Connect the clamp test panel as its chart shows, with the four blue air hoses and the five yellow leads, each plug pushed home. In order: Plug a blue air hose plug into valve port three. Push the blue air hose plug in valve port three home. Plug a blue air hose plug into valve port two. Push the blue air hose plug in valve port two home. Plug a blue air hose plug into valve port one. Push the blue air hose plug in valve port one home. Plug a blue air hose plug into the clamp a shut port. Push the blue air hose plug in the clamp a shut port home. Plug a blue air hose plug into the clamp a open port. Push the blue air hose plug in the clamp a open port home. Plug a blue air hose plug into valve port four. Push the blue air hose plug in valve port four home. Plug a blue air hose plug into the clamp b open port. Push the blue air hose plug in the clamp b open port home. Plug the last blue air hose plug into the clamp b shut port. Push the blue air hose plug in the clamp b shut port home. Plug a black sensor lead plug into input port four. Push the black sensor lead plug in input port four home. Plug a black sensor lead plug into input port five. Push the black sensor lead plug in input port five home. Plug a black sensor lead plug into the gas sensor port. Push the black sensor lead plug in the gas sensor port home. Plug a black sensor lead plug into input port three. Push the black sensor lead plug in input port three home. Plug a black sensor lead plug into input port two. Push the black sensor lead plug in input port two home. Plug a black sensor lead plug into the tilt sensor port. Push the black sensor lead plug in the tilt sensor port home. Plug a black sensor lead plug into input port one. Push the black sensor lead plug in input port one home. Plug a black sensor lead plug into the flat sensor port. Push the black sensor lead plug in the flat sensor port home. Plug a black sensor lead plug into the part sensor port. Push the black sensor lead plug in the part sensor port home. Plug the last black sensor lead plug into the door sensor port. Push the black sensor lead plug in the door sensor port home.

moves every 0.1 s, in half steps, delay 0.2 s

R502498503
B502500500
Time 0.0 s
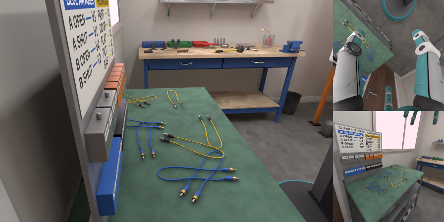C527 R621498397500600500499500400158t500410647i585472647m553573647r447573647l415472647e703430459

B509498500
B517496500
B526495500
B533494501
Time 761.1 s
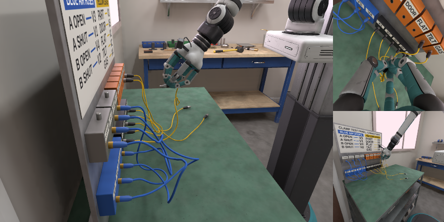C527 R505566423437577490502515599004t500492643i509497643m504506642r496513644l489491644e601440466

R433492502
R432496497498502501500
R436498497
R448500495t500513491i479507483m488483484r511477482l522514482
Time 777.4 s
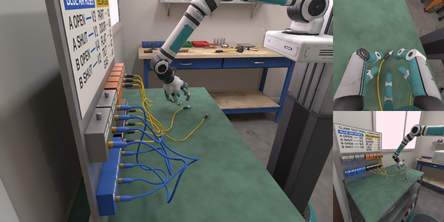C527 R524618510545581538542519411050t500467646i531490647m520527646r481527647l469490647e563490491

R536534530509522488500t500501500i499500500m499500500r500499500l501500500
R527532522505516491500t500501500i497501499m499498500r502498499l503501499
R521530514t500508497i489503495m493491496r507491495l511503495
R513526507t500499501i501500501m501501501r499501501l499500501
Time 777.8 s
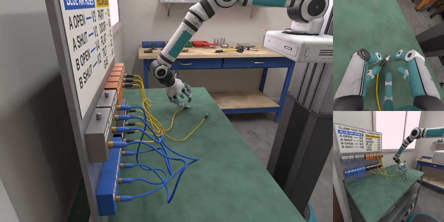C527 R529622515554576536532520408042t500470645i527491645m517524645r483523645l473491645e562497494

R505516503t500501500i498501500m499498500r501498500l502501500
R504506502t500495502i507498503m504505503r496506503l493498503
Rt500498501
hold
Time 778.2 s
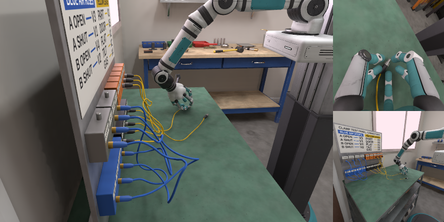C527 R532628516557574535530521407038t500471646i525492645m516522645r485521645l476492645e561503496

hold
R504502502500504500500t500503500i497501500m498497500r501498500l503501500
R505504503t500505500m497496500r502497500
R504506505t500505500i496501500l504501500
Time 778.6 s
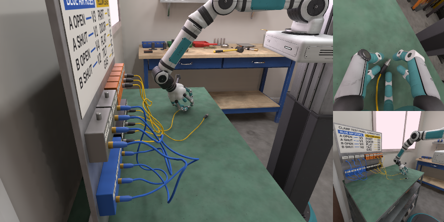C527 R532628516557574535530521407044t500469647i529491646m518524647r483524646l472491646e561503496

R502504503t500502499i497501499m498497498r501498499l503501499
Rt500510495i487504494m491488493r508489494l513504494
R504502502t500516492i478507488m486481487r513481488l522507488
Rt500516492i478507488m486481488r514481488l522507488
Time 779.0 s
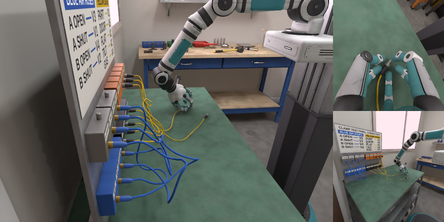C527 R532630517558574534528521406035t500474646i524492646m515520646r485521646l476492646e561504496

R501500502t500507496i489504494m493491494r506487493l512507493
R501500502t500509495i488505492m493489492r508483489l516511489
R503502500t500512493i484506488m490486488r510479484l520513484
R503504500t500514492i482507487m489484487r511478483l521513483
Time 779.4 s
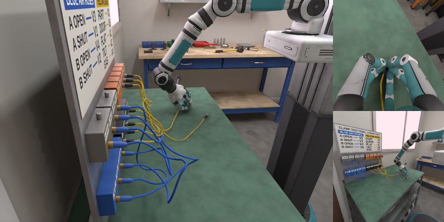C527 R532630517558574534528521406009t500487640i509496638m505507638r495514641l488491641e561505496

R501504502r511478483l521514483
R501502502t500512492
hold
Ri483506486m489485486r511478482l521514482
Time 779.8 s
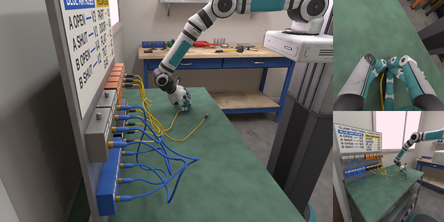C527 R532631517558574534528521406006t500489640i507497639m504507638r495513641l489490641e561506496

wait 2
R501496502
R504480502
R506464501
R503454500
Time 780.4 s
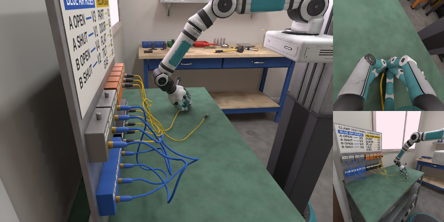C527 R532631517558574534528521406006t500489640i507497639m504507639r495513641l489490641e561506496

R500454500
R500470500
R500488500
hold
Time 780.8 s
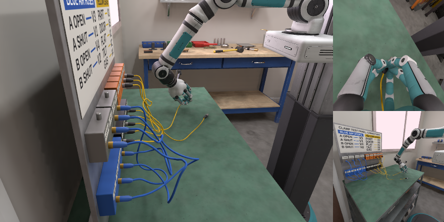C527 R532622517557575534528521406006t500489640i507497639m504507639r495513641l489490641e562497496

hold
hold
hold
hold
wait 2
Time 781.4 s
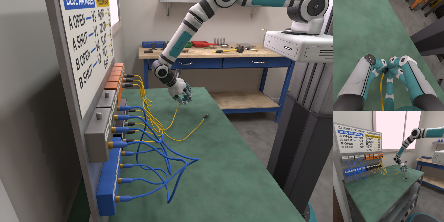C527 R532621516558574534528521406006t500489640i507497639m504507639r495513641l489490641e562496496

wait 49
R507484474500490500500
R514468446500478500500
R516456426500468500500
R518454420498462501500
R520456418497458500500
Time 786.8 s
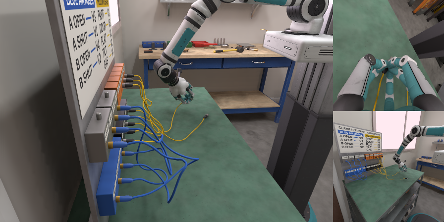C527 R534617509554574540538521410006t500489640i507497639m504507639r495513641l489490641e563492491

R521460420499458498500
R520462426500456500500
R520464428500456500500
R519468430499456498500
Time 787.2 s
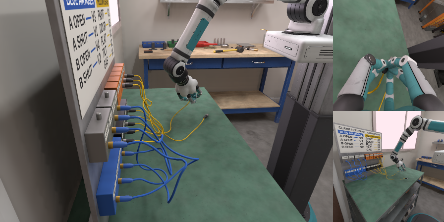C527 R537608491539575554565520426006t500489640i507497639m504507639r495513641l489490641e569479476

R516470429499456498500
R516472429499456498500
R517474431497456500500
R515474432497456500500
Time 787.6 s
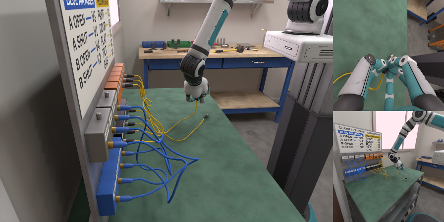C527 R540601476519575564586520452006t500489640i507497639m504507638r495513641l489490641e577470462

R511474433498456501500
R511474433500456500500
R512472435499456498500
R510472439499456498500
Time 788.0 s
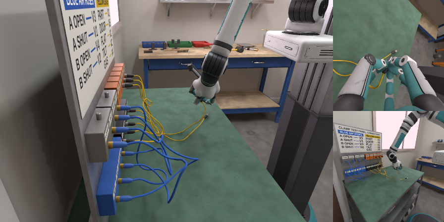C527 R542596460496575566597519483006t500489640i507497639m504507638r495513641l489490641e587463452

R506472439498456501500
R503472439498456501500
R502472438499456498500
R500470442499456498500
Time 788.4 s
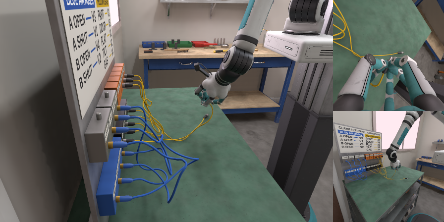C527 R543590446475576560597519516006t500489640i507497639m504507638r495513641l489490641e597457446

R496468442497456500500
R492466441498456501500
R489466440498456501500
R483466440499454498500
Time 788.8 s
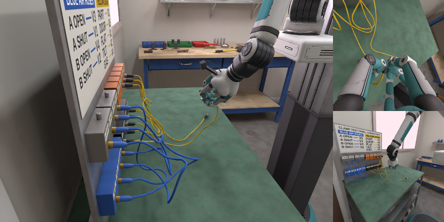C527 R542584432457576548586518547006t500489640i507497639m504507638r495513641l489490641e604452445

R476466440499454498500
R468466443498456501500
R460466445498456501500
R449466451497456500500
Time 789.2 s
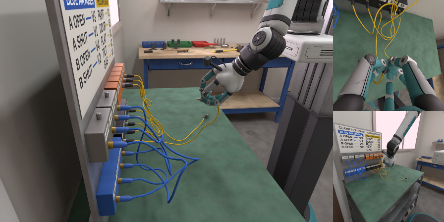C527 R537577418444577531565518574006t500489640i507497639m504507638r495513641l489490641e609447446

R437466455497456500500
R428468463497456500500
R423472469497458500500
R416474474498460501500
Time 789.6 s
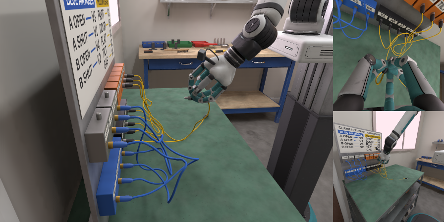C527 R524570406437577510538519591006t500489640i507497639m504507638r495513641l489490641e609445449

R412476475498466501500
R410480476498480501500
R410486479
R414496484
